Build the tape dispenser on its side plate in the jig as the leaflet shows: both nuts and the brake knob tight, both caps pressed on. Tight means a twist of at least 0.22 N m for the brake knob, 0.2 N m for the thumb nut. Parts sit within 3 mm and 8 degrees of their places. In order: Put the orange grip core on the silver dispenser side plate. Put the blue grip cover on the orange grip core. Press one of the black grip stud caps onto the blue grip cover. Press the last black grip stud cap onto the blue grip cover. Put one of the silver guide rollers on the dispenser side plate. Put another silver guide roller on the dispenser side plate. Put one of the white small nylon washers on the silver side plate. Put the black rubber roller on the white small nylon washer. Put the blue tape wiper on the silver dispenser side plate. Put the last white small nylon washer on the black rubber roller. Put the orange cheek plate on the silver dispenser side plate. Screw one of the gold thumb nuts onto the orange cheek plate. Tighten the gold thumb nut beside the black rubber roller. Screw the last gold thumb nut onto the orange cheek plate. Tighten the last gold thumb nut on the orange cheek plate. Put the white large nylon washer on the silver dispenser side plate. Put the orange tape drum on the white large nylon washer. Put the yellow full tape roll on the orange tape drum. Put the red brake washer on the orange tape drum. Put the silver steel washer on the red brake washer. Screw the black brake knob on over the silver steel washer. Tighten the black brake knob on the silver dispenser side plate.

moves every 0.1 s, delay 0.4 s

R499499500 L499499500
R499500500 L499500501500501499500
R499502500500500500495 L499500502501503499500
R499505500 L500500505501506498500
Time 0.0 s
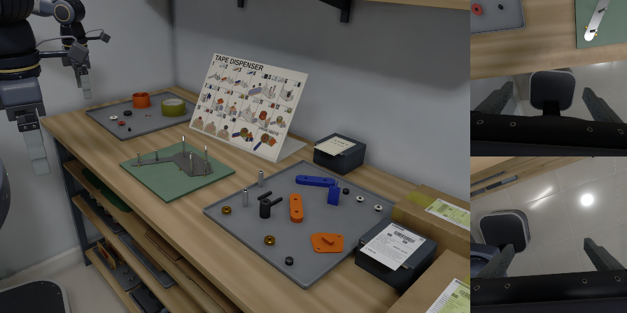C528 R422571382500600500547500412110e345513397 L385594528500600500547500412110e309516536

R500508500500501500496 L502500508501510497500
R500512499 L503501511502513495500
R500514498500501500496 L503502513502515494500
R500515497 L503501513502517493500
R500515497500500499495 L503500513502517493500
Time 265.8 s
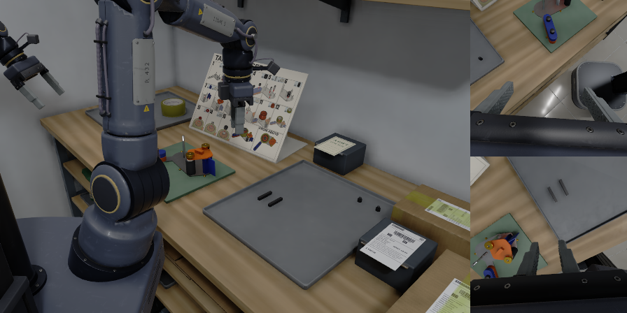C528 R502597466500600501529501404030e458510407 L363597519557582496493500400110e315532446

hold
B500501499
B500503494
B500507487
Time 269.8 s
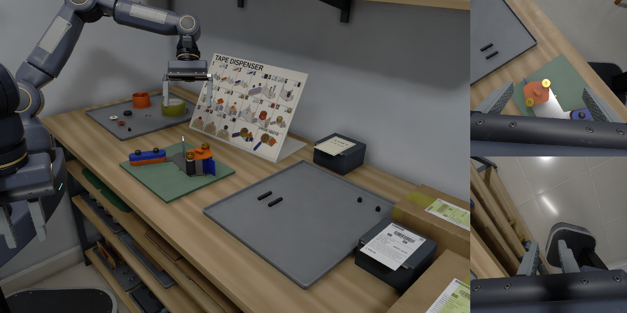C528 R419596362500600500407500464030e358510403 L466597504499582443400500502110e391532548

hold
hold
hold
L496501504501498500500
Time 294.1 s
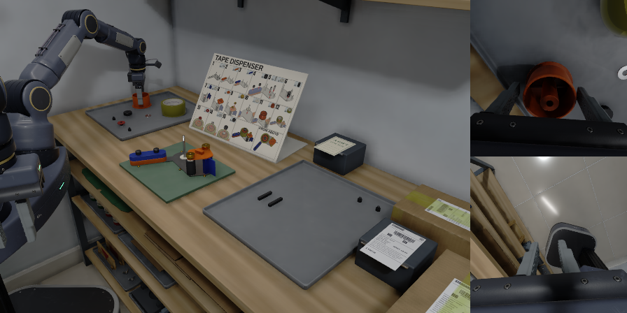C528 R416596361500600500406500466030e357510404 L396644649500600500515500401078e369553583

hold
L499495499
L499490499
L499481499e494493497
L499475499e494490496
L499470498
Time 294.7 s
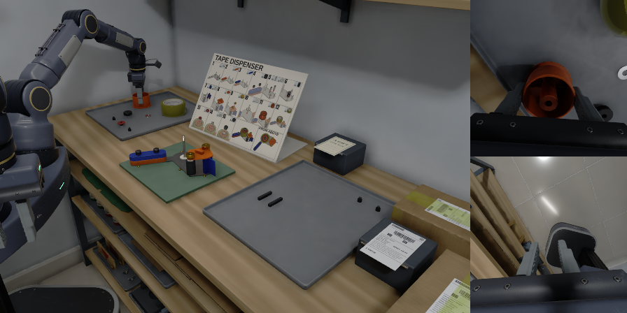C528 R416596361500600500406500466030e357510404 L396644649500600499515500401072e369553583

L501467494
L505468486
L511470477
L517474465
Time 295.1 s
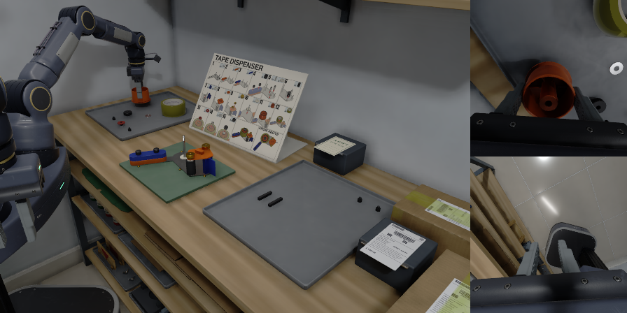C528 R416596361500600500406500466030e357509404 L396635648500600500515500401072e368549581

L522477455
L523480450
L522483449
L522488449
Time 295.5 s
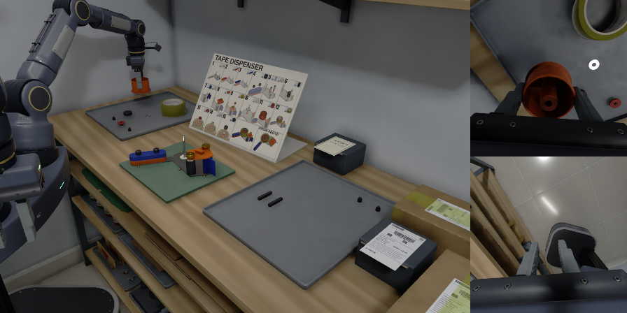C528 R416596361500600500406500466030e357509404 L401623639500600500515500401072e367539573

L523492447
L524495446
L525497445
L526497446
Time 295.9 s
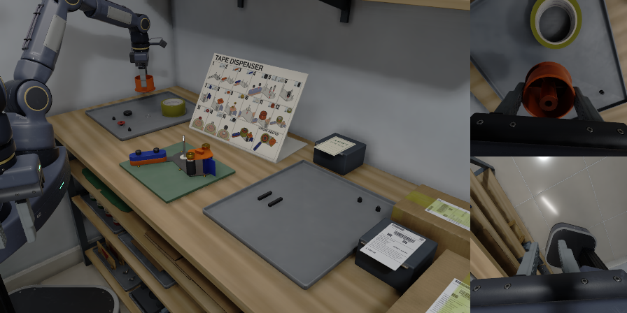C528 R416596361500600500406500466030e357509404 L410616618500600500515500401072e366528562

L526497446
L525496447
L525496445
L525497446
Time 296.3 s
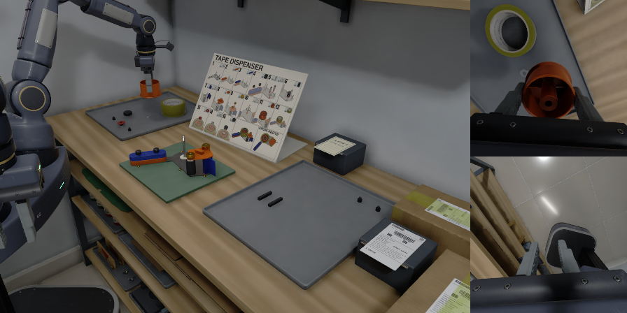C528 R417596361500600500406500466030e357509404 L422615593499600500515500401072e365522554

L526499447
L526500448
L526498449
L526497450
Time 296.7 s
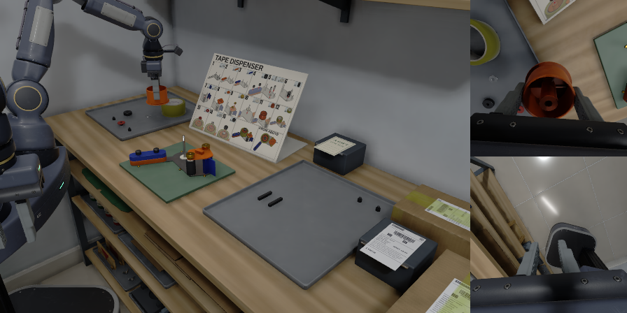C528 R416596361500600500406500466030e357509404 L432614573500600500515500401072e366520550

L526497450e520506496
L526499448e523507495
L525500449
L523500453
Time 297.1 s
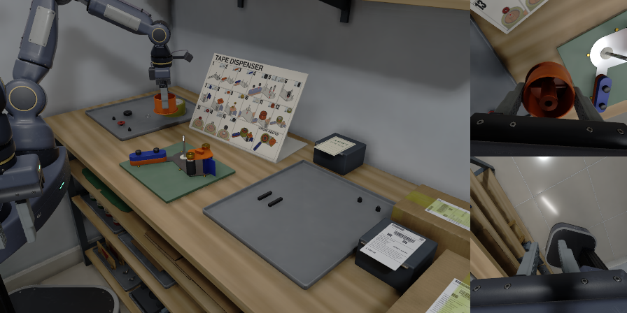C528 R416596361500600500406500466030e357509404 L444614549499600500515500401072e373521548

L518501461
L513502472
L508505483
L504506493
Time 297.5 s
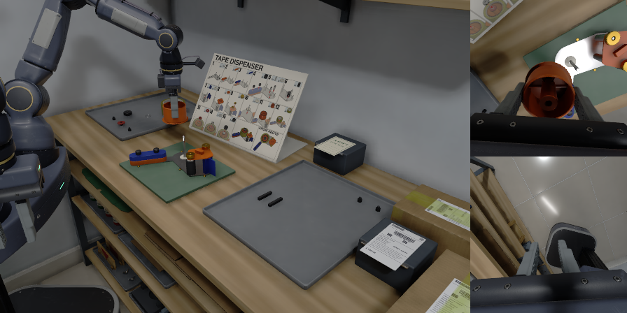C528 R417596361500600500406500466030e357510404 L454614529499600500515500401072e383524544

L501507498
L500506500
L500506500
L500504500
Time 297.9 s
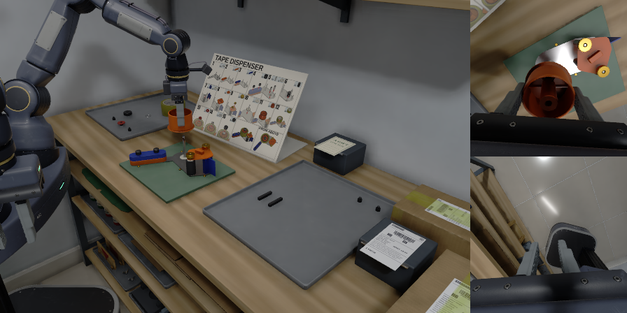C528 R417596361500600500406500466030e357510404 L457616523499600500515500401072e388526542

L499502500
hold
L499500500
hold
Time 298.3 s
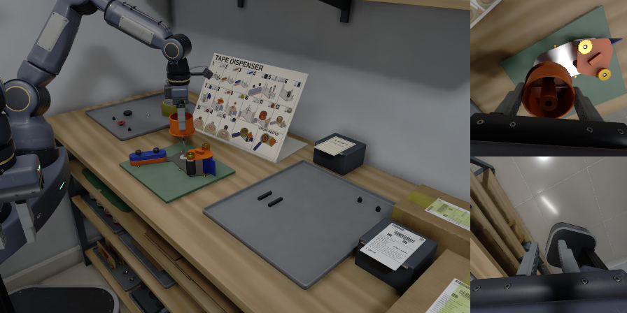C528 R416596361500600500406500466030e357510404 L458618523500600500515500401072e390527542

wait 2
L499499499
L499500499
L500501499
L500501499
L500501499
hold
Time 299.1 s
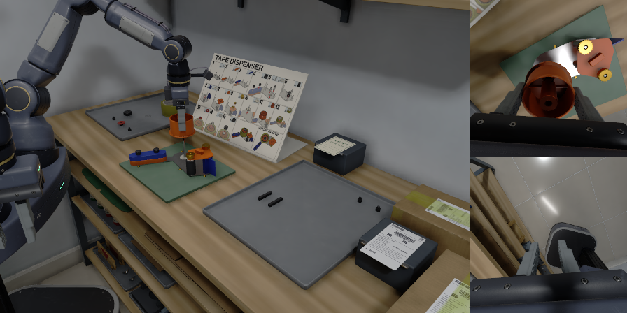C528 R416596361500600500406500466030e357510404 L458619522500600500515500401072e390527542

L500501499
L500500500
hold
L500499501
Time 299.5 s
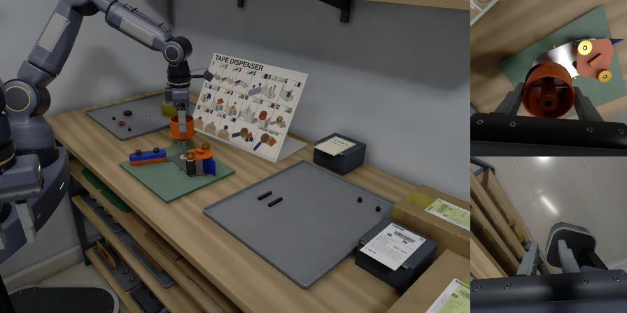C528 R416596361500600500406500466030e357510404 L458620522500600500515500401072e390527542

hold
hold
hold
hold
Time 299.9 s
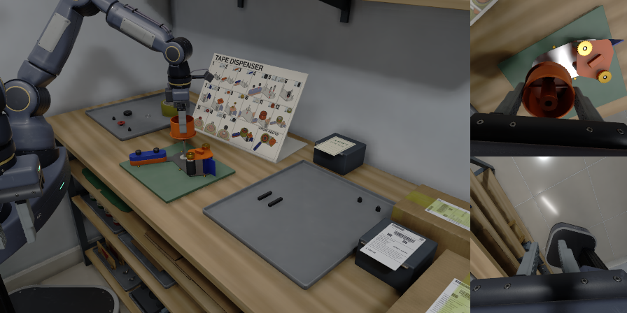C528 R416596361500600500406500466030e357510404 L458620522500600500515500401072e391527542

L499500499
L499501499
L500502499
L500502500
L499503500
L499503500
L499503500
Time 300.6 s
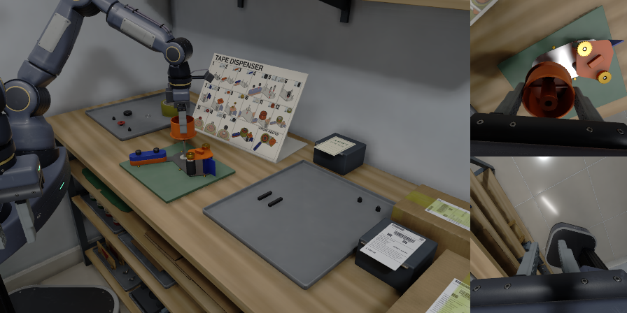C528 R416596361500600500406500466030e357510404 L459621522500600500515500401072e391527541

L499503501
L499503501
L499502501
L499501500
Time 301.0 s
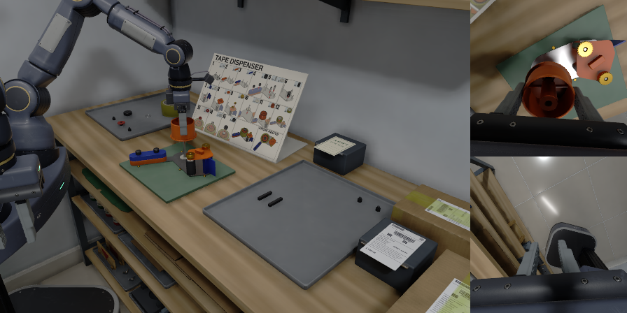C528 R416596361500600500406500466030e357510404 L459622522499600500515500401072e392528541

L499501500
hold
hold
hold
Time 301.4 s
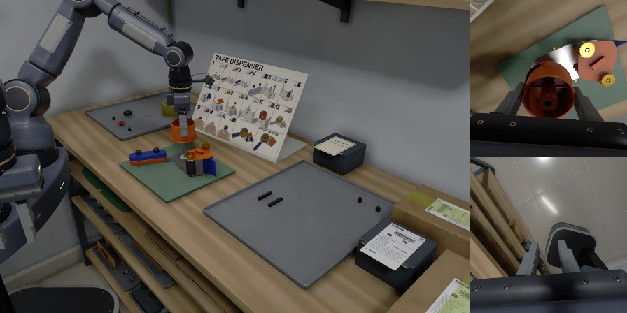C528 R416596361500600500406500466030e357510404 L459623522500600500515500401072e392528542

L499500499
L499502499
L499505499
L499508499
L498510499
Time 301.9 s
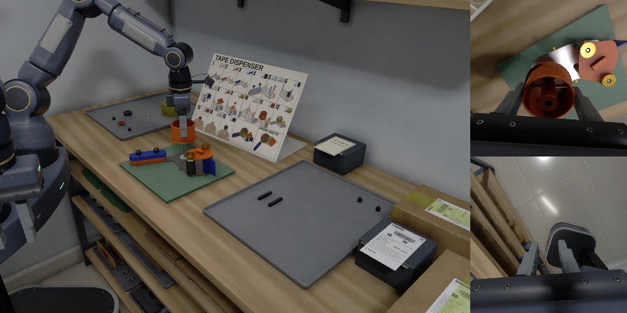C528 R416596361500600500406500466030e357510404 L459624522500600500515500401072e392528542

L497512500
L498512500
L498511500
L499510500
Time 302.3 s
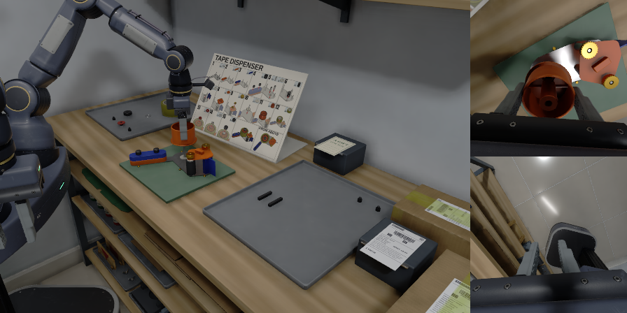C528 R417596361500600500406500466030e357510404 L458628522500600500515500401072e394529541

L498510500
L498511500
L498512500
L499511500
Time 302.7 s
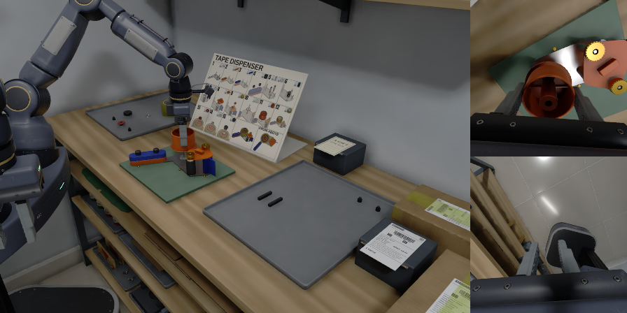C528 R417596361500600500406500466030e357510404 L458633522500600500515500401072e396531542

L499509500
L499506500
L500504500
L500504500
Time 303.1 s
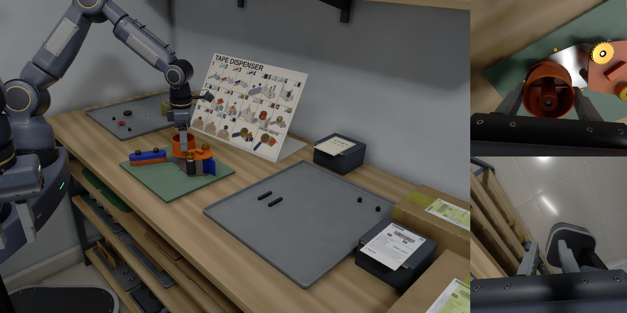C528 R417596361500600500406500466030e357510404 L458638522500600500515500401072e398532542

L500503500
L500502500
L499501500
L499501500
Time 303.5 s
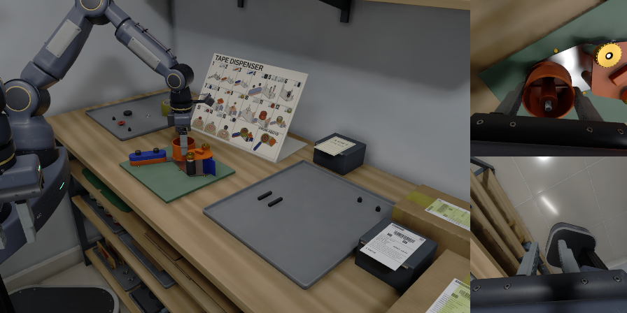C528 R416596361500600500406500466030e357510404 L458640522499600500515500401072e399534542

hold
hold
L499500500500500500514
L499500500500500500510
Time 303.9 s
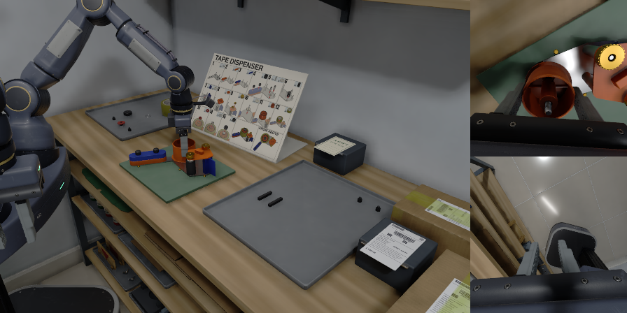C528 R416596361500600500406500466030e357510404 L458641522500600500515500401072e400534542

hold
hold
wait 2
L499498500
L498496500
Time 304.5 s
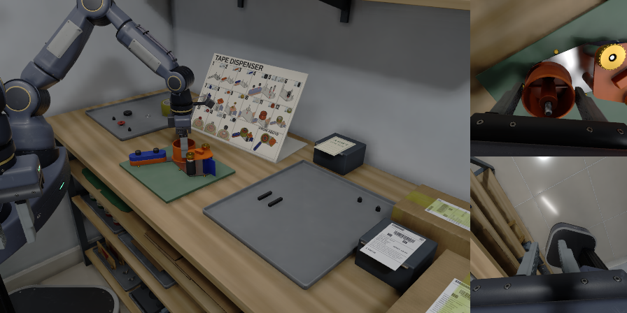C528 R416596361500600500406500466030e357510404 L458641522500600500515500401082e400534542

L498493500
L499487500
L500481500
L499476499
L498473499
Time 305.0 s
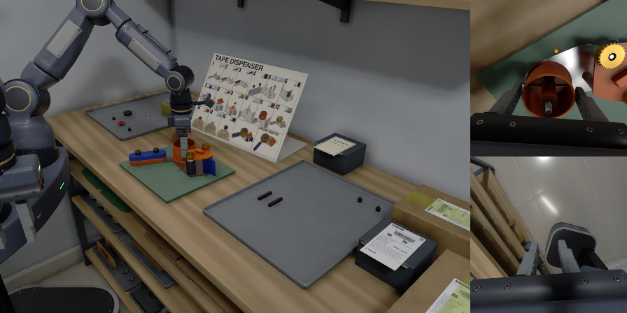C528 R416596361500600500406500466030e357510404 L458639522499600500515500401082e399534542

L499474499e489493502
L499478499
L499486500
L499490500
